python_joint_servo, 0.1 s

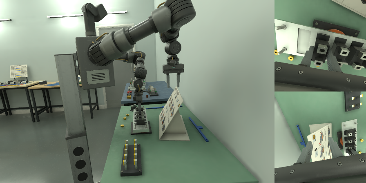R joints 119 39 -116 123 -73 15 -78, 450 -270 362, 0 0 -100, -94 35 0, 44. L joints 84 2 -119 114 -65 -17 0, 355 58 127, 0 0 -100, -34 -94 0, 35. Torso joints 881. Base. Camera -49 -1048 552, 33 92 -23, 94 -35 -6
right.servo_j([2.078, 0.684, -2.019, 2.151, -1.267, 0.258, -1.367])
right.gripper.move(0.044)
left.servo_j([1.473, 0.039, -2.084, 1.994, -1.131, -0.297, -0.005])
left.gripper.move(0.035)
torso.move(0.881)
base.move(0.000, 0.000, 0.000)

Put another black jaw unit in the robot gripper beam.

left.servo_j([1.465, 0.037, -2.088, 1.989, -1.128, -0.307, -0.009])
left.gripper.move(0.000)
